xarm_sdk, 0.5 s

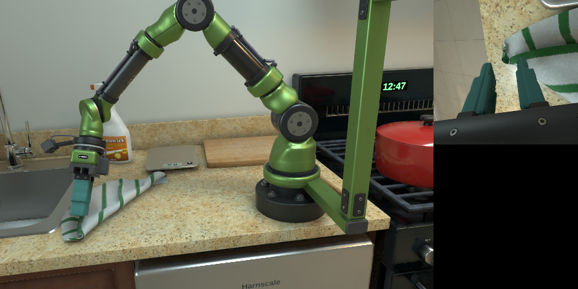R 479 31 60, 18 46 -87, 9 -89 -45, 28. Camera 271 681 394, -13 -94 -31, -99 15 -4
arm.set_servo_cartesian([478.8, 30.8, 59.8, -152.6, -11.5, -0.1])
arm.set_gripper_position(255)

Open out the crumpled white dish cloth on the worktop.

arm.set_servo_cartesian([489.9, -43.3, 64.4, -165.5, -13.6, 41.5])
